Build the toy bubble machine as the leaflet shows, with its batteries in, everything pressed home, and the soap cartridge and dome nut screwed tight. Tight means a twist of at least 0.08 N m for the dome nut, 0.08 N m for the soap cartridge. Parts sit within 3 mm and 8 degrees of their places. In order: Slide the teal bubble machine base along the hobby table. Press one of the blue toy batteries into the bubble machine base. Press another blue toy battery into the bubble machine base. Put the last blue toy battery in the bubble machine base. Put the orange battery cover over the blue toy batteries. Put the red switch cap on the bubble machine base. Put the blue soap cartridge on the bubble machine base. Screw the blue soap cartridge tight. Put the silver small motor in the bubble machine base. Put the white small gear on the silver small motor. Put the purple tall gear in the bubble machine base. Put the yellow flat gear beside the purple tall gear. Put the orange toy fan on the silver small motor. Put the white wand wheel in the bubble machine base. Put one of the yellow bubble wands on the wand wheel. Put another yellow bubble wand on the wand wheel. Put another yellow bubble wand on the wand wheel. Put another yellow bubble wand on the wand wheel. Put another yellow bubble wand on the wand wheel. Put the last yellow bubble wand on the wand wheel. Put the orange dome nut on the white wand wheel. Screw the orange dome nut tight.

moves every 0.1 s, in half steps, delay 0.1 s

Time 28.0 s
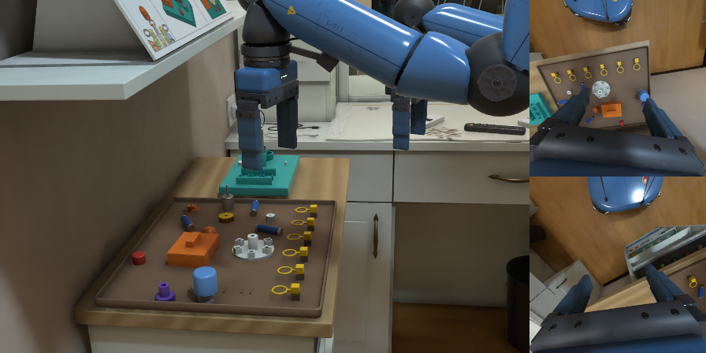C521 R562595538500600500451500413094e638550517 L497576466500600500451500413094e566543435

hold
R506498508 L509504505
R515498524 L522512514
R530496546 L540522528
R543492564 L556532540
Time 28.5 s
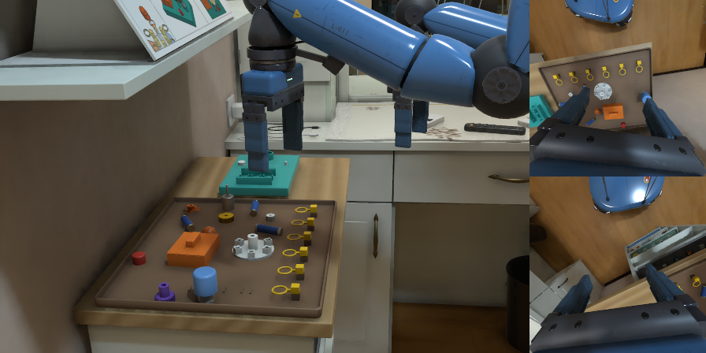C521 R565595543500600500451500413094e640550518 L501579469500600500451500413094e570544435

R554490574 L571536544
R562492577 L579536540
R565494573 L581536535
R566494571 L581538531
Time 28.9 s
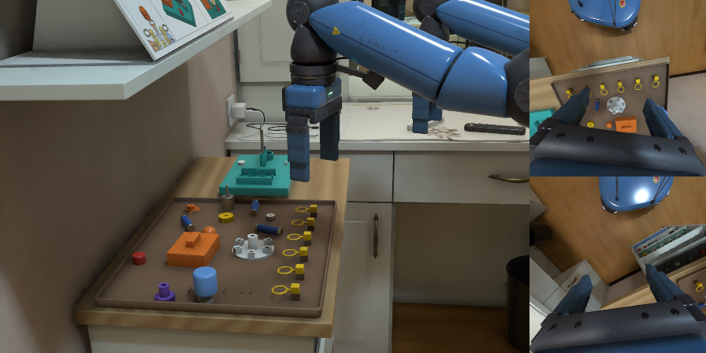C521 R577593558500600499451499413094e644551518 L515586477500600500451500413094e578547434

R573494567 L583538525
R580492562 L582534519
R584490556 L570526513
R588488551 L551520509
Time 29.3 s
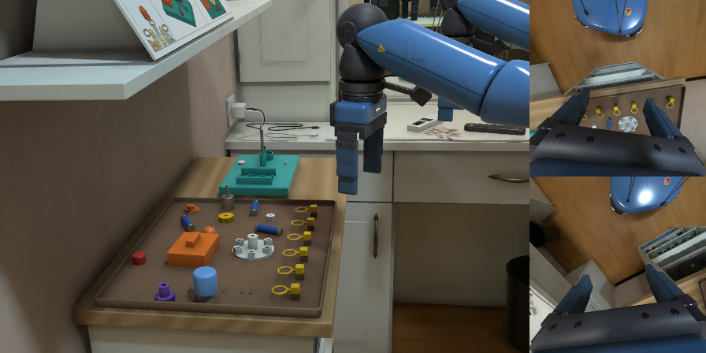C521 R593592572500600499452499413094e648551518 L533594483499600500451500413094e590550429

R589488544 L529512504
R588490536 L512504501
R576494526
R557496518
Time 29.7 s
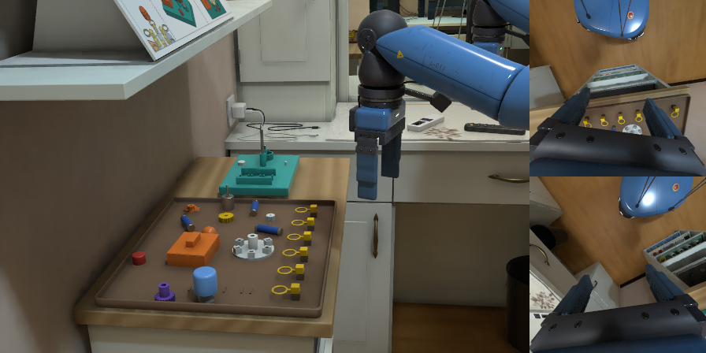C521 R612589581499600500451499413094e651551515 L539596484500600500451500413094e594551426

R533496509
R512498503
hold
hold
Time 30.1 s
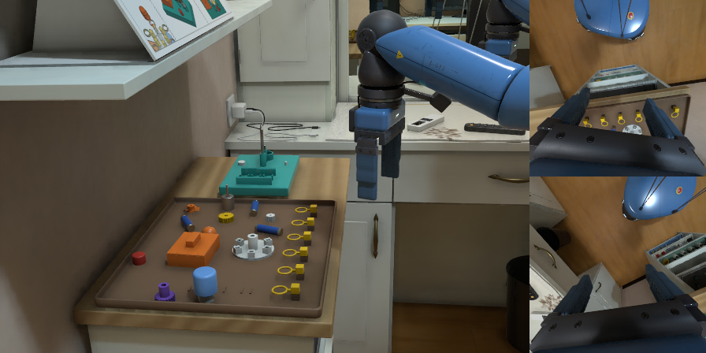C521 R618589583500600500452500413094e652551514 L539596483500600500451500413094e594551426

hold
L500500500 B502499500
B506497500
R500500500 B512494500
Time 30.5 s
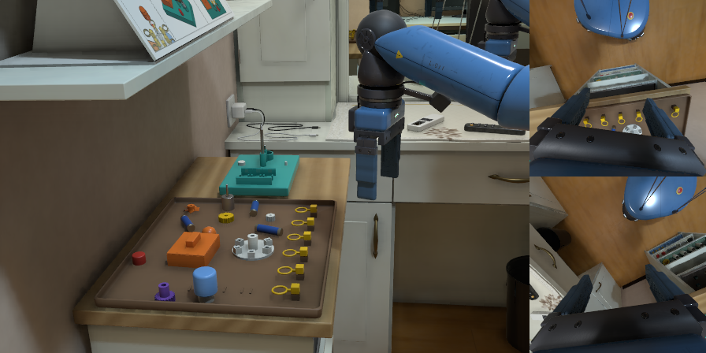C521 R618589583500600500451500413094e652551515 L538596484500600501451500413094e593551427

B517491501
B523487501
B527485501
B531483500
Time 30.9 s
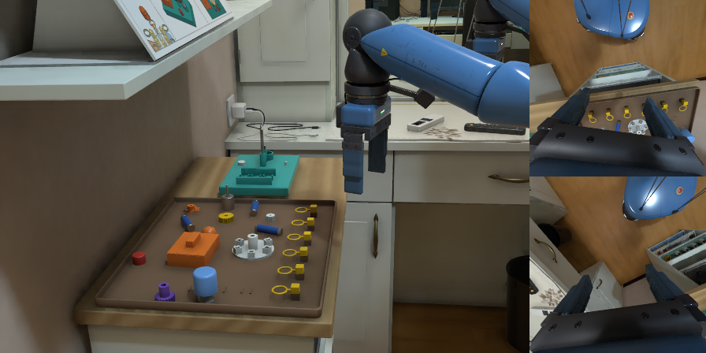C521 R611589592500600500452500412094e646551524 L532596493500600501452500412094e587551436

B534482501
B537481501
B538480501
B537480501
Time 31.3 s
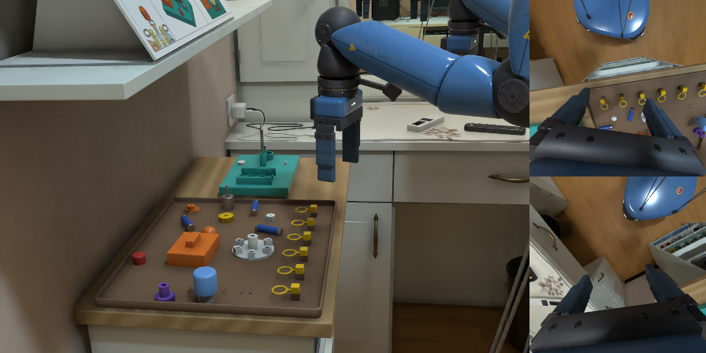C521 R603589605500600500452500412094e638551535 L524596506500600500452500412094e580551447

B537480501
B536481501
B533482501
B529484501
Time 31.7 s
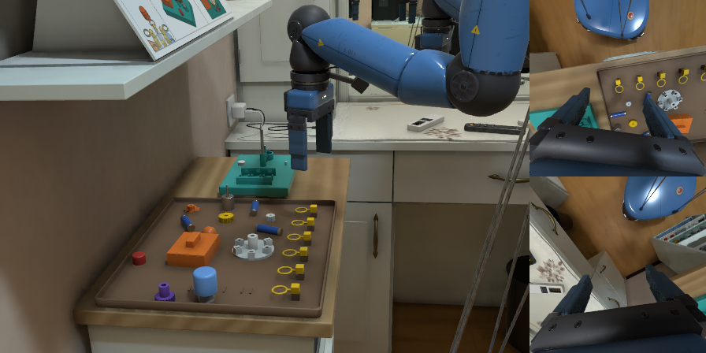C521 R592589621500600500452500412094e628551550 L513596521500600500452500412094e570551463

B525487500
B520489500
B515492501
B510495501
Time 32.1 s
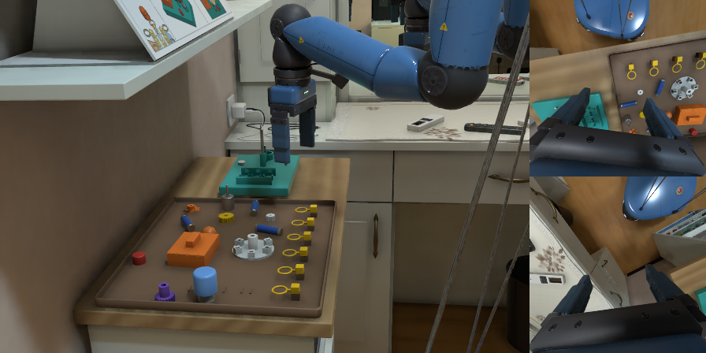C521 R585589631500600500452500412094e620551562 L506596532500600500452500412094e562551475

hold
hold
hold
E505500
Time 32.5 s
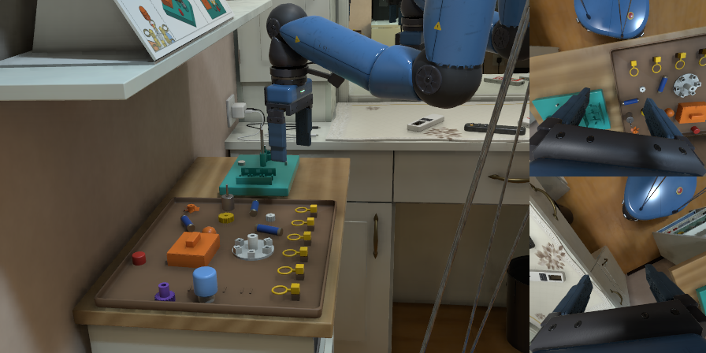C521 R584589632500600500452500412094e619551563 L506596532500600500452500412094e561551475

E516500
E524501
E520501
hold
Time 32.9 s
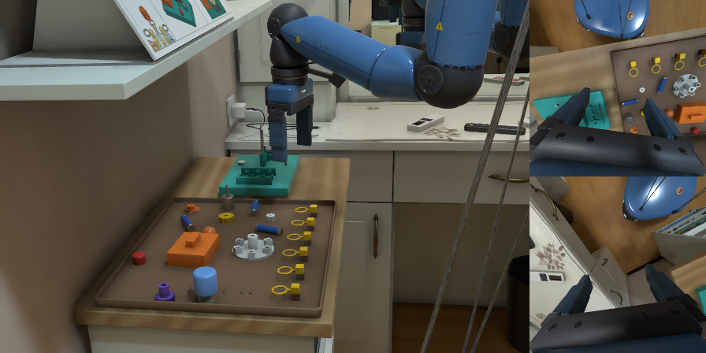C521 R584589632500600500452500412094e619551563 L506596532500600500452500412094e561551475

hold
hold
hold
hold
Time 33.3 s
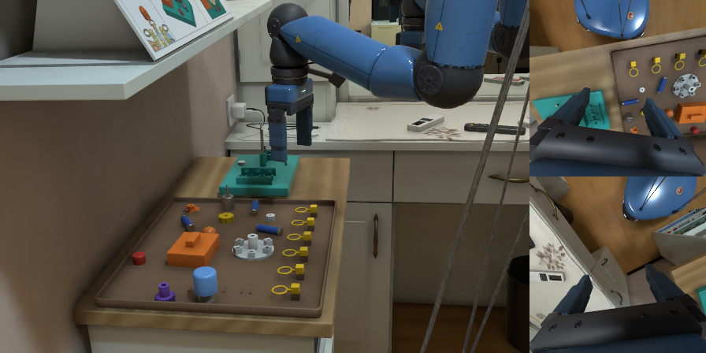C521 R584589632500600500452500412094e619551563 L506596532500600500452500412094e561551475

hold
L496498508500498500500
L493500515500494500481
L487512530501490502500
L480528547501484502500
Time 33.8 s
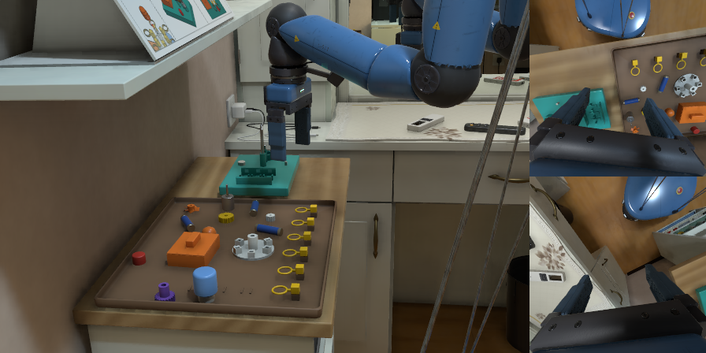C521 R584589632500600500452500412094e619551563 L505597535500600500455500411094e559550478

L464540568500478500500
L446542582502474499500
L437538579502472499500
L440534565500472500500
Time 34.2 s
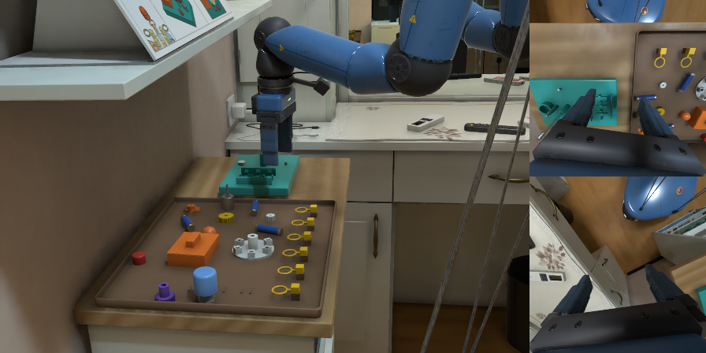C521 R584589632500600500452500412094e619551563 L498604547499600500469500405075e551547488

L456528543500480500500
L474522524502488499500
L489512510503494501500
hold
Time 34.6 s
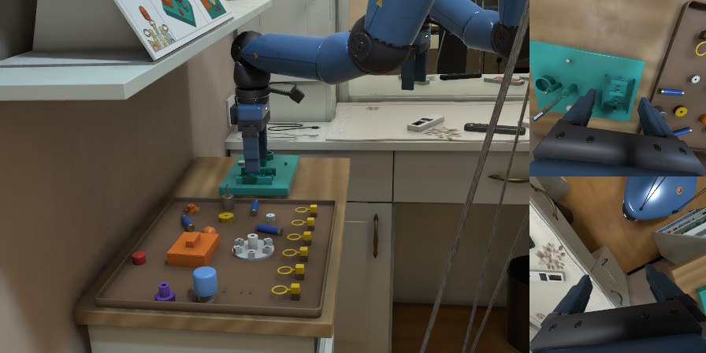C521 R584589632500600500452500412094e619551563 L487611558500600500484500401075e540541499

hold
L500500500500500500500
L500500500
hold
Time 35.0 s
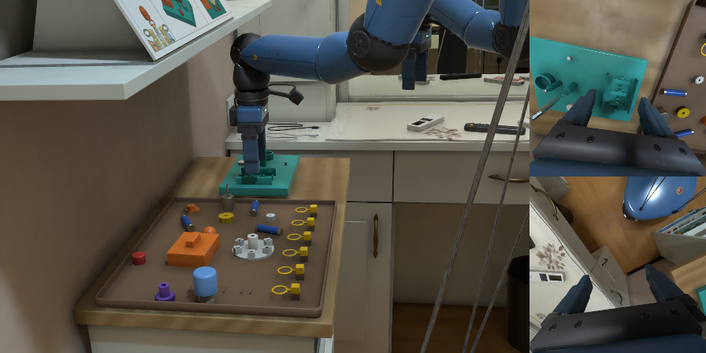C521 R584589632500600500452500412094e619551563 L487611558500600500485500401075e540541499

hold
hold
L499512498
L499524496
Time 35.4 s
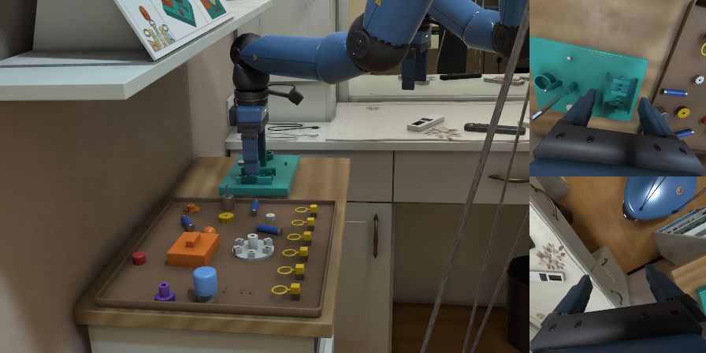C521 R584589632500600500452500412094e619551563 L487612558500600500485500401075e540541499

L501528496
L501526497
hold
L499504498
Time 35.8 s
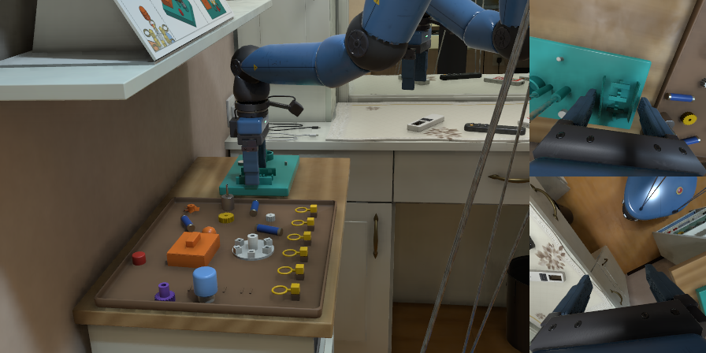C521 R584589632500600500452500412094e619551563 L487618558500600500485500401075e540541500

hold
L500500500500500500460
L500498500500500500460
L500498500500500500460
L502500499
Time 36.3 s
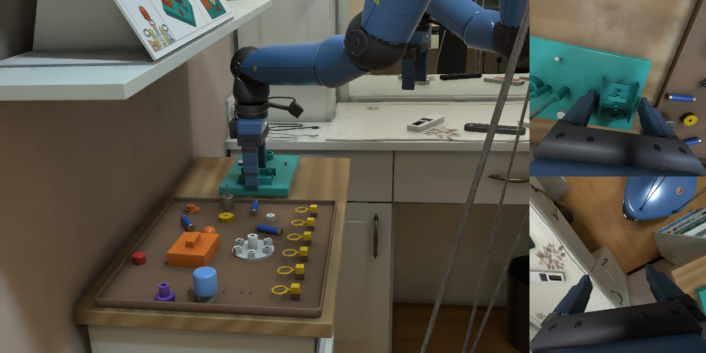C521 R584589632500600500452500412094e619551563 L487618558500600500485500401075e540541500

L502500499500500500460
L502500499500500500490
L504500499500500500490
L516500497500500500490
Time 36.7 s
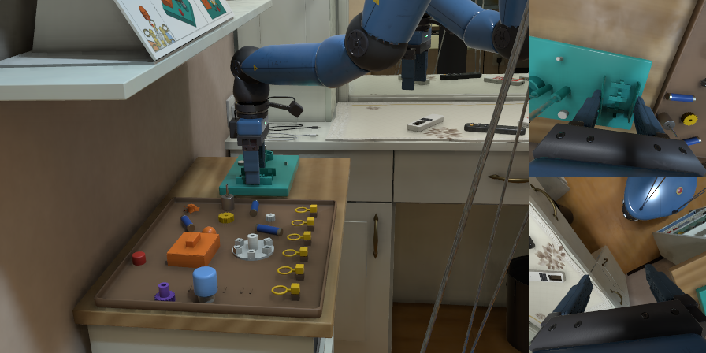C521 R584589632500600500452500412094e619551563 L487618558500600500485500401057e540541500

L530502496
L540502494
L546502492
L548502492
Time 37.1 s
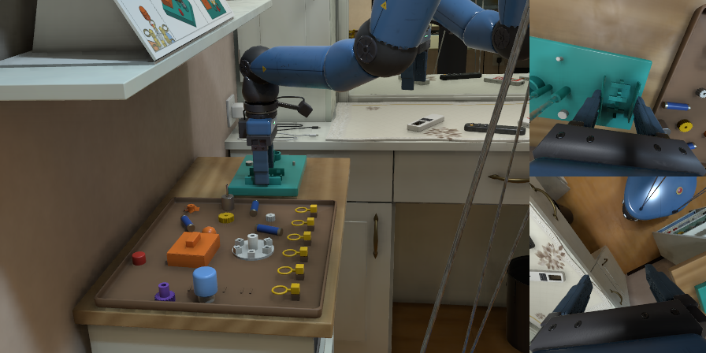C521 R584589632500600500452500412094e619551563 L494618557500600500486500401057e545544496

L545504490
L542502492
L537502491
L523502494
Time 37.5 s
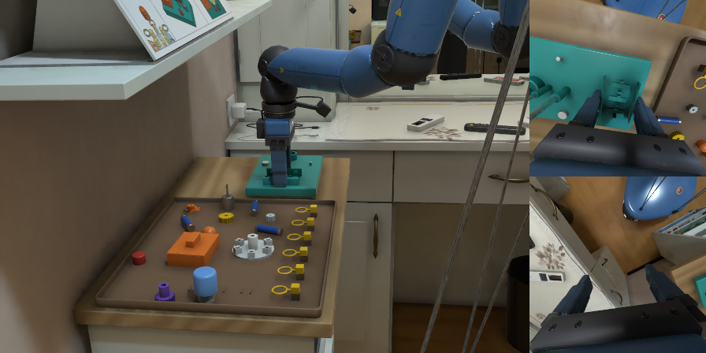C521 R584589632500600500452500412094e619551563 L502618555500600500485500401057e549546493

hold
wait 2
L502502499500500500514
L502502499500500500512
hold
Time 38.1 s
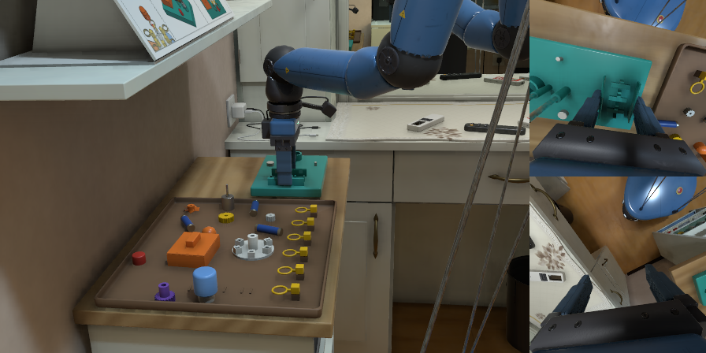C521 R584589632500600500452500412094e619551563 L503618555500600500485500401057e551547491

hold
hold
hold
L502492499
